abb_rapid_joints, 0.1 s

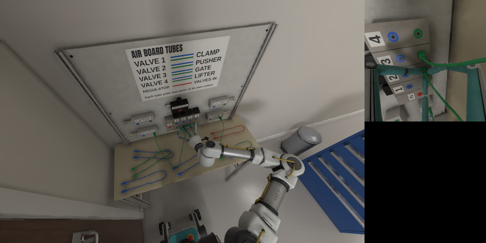R joints 106 66 -93 130 -160 55 119, 707 -177 119, 95 18 -24, -30 58 -75, 15, tips 0 -14 168, 12 7 168, -12 7 168. Torso joints 206. Base. Head -16 53. Camera 214 -30 867, 57 -17 -80, -28 -96 0
MoveAbsJ [105.7,65.8,-92.9,130.2,-160.5,54.8,118.9], vmax, fine, tool0;
g_MoveTo 14.7;
Set_thumb [0.0,-13.8,168.0];
Set_index [11.7,6.6,167.9];
Set_middle [-12.2,6.9,168.2];
Set_torso [206.3];
Set_base [0.0,0.0,0.0];
Set_head [-16.5,53.3];

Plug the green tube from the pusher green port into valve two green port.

MoveAbsJ [107.1,67.6,-93.4,133.3,-158.8,56.0,117.7], vmax, fine, tool0;
g_MoveTo 14.3;
Set_thumb [0.0,-12.7,167.0];
Set_index [11.6,6.6,168.2];
Set_middle [-12.1,6.4,168.1];
Set_base [0.0,-0.1,0.0];
Set_head [-16.5,53.4];
